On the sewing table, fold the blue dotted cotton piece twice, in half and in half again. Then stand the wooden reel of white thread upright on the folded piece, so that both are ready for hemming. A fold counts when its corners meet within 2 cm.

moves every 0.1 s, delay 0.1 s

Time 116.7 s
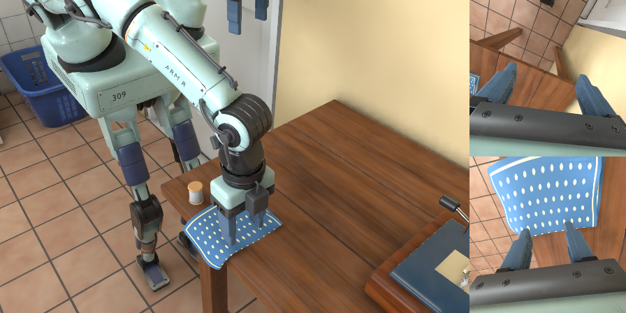C540 R502642365502600502578497562051e447551404 L505594474500600500559500581091e498502540

R456476519506500492500
R449479521506500492500
R460485518
R476492510
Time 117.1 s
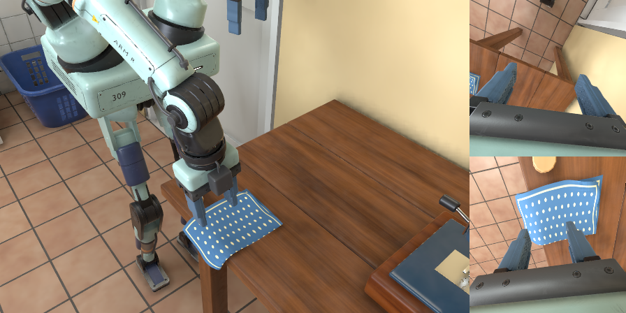C540 R489634370511599508578486561055e433537402 L505594474500600500559500581091e498502540

hold
R499500501501500500500
R500500500
hold
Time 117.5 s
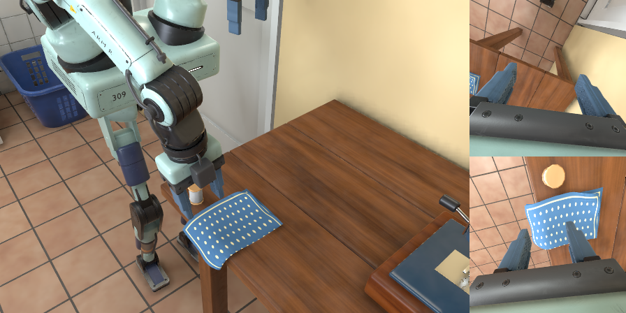C540 R485633372512599509577484561055e427533402 L505594474500600500559500581091e498502540

R498501496503500497500
R496503489507500491500
R494507483511501485500
R493510481514501481500
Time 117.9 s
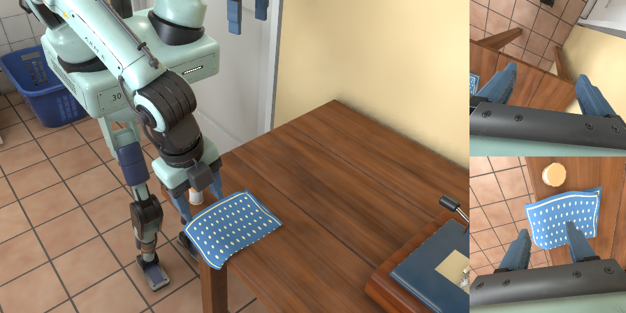C540 R484633370517598514577478561055e425534401 L506594474500600500559500581091e498502540

R494512482515501480500
R496514484516500479500
R497516487516500479500
R498518490516501479500
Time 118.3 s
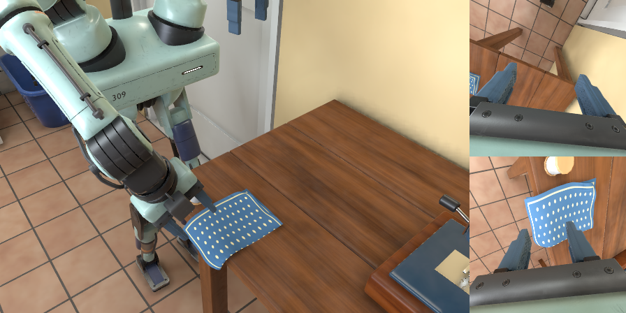C540 R483637365537588529569453554055e415545393 L505594474500600500559500581091e498502540

R500521494515501480500
R501523498515501480500
R503526501515501480500
R503529502515501479500
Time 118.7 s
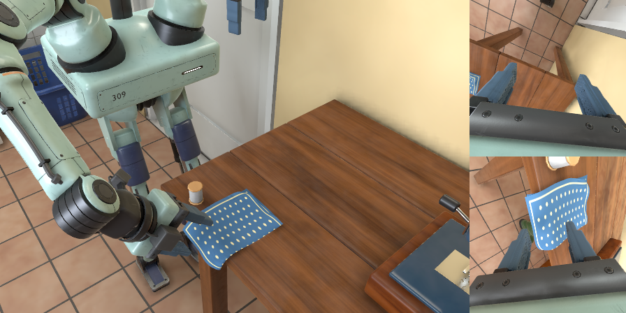C540 R482643363553574541558432545055e408562387 L505594474500600500559500581091e498502540

R505525503513500482500
R507518505509500488500
R512509509
R517503513
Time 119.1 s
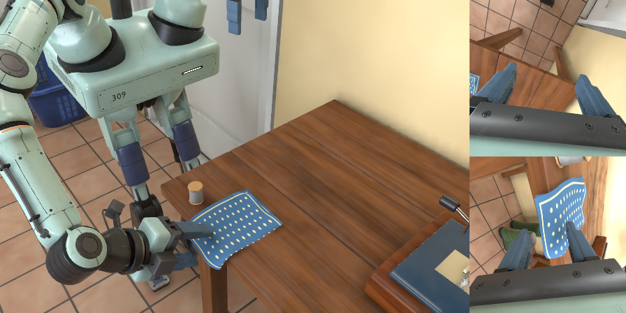C540 R484651364567554552542416533055e407581386 L505594473500600500559500581091e498502540

R516500513500500500484
R510497508
R502494501500500500484
R497492498
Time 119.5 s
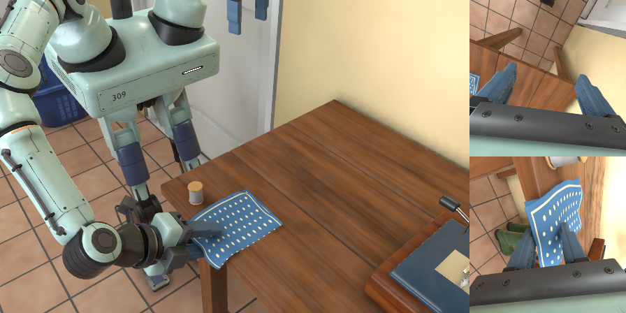C540 R488652367567553552542415532039e408581386 L505594474500600500559500581091e498502540

R495492496500500500490
R494493496500500500490
R495496496500500500492
R496499497500500500492
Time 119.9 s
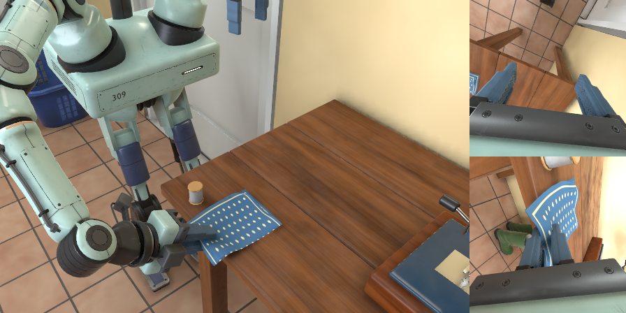C540 R487649366567553552542415532015e408579386 L505594474500600500559500581091e498502540

R497501498500500500492
R498502499500500500492
R500498500497500504492
R502493501492500510500e500473500
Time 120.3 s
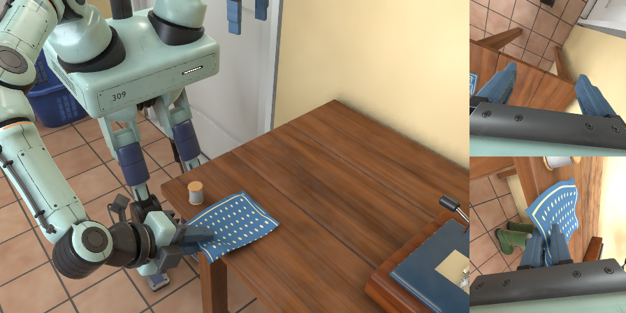C540 R486649365567553552542415532015e407580386 L505594474500600500559500581091e498502540

R504487503488500516500
R505485504485500519500
R506484505484500521500
R507485505484500521500
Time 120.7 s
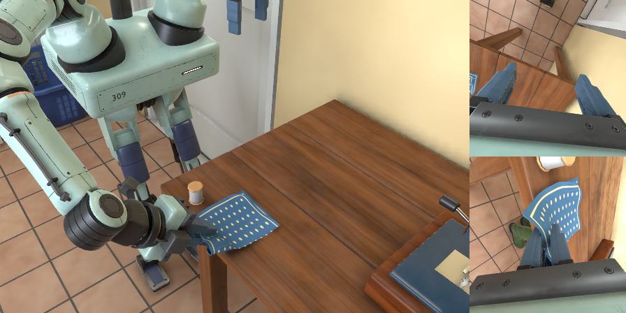C540 R487646366557569544555428542015e408569386 L505594474500600500559500581091e498502540

R509486506484500522500
R510487507484500522500
R511488508484500522500
R511489508484500521500
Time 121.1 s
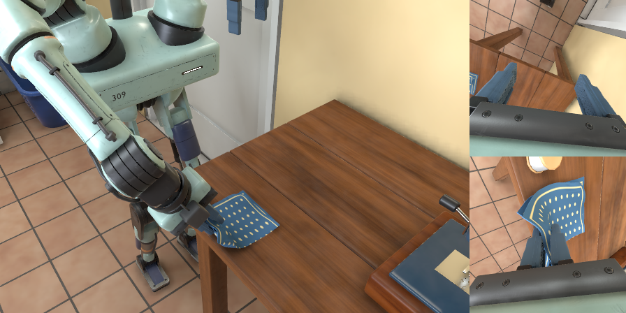C540 R490641368538587530569451553014e417552390 L505594474500600500559500581091e498502540

R512492509484500521500
R512494509484500521500
R513495509483500521500
R513495510483500521500
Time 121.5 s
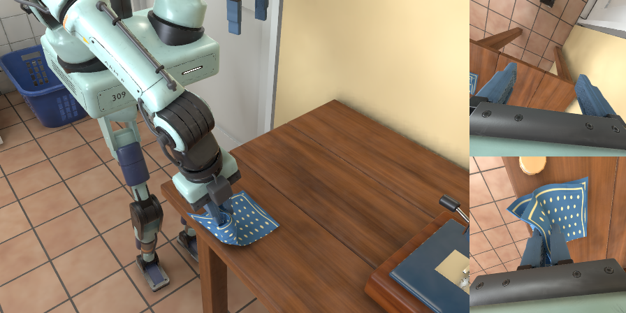C540 R494639371517598514578478559014e430542399 L505594474500600500559500581091e498502540

R514496510483500521500
R514496510483500521500
R515498511484500522500
R515501512484500522500
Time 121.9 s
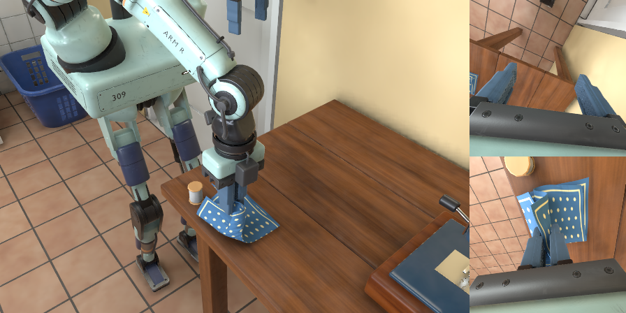C540 R498638375494600495579508561013e445539409 L505594474500600500559500581091e498502540

R516505512484500522500
R516508512483500521500
R514508510486500517500
R509505507491500511500
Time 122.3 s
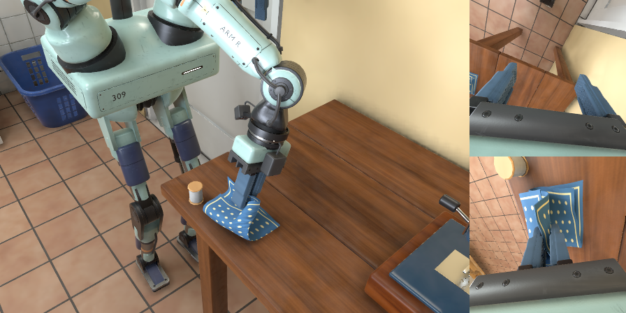C540 R503639378471593478574537557013e461545420 L505594474500600500559500581091e498502540

R504502503
hold
hold
hold
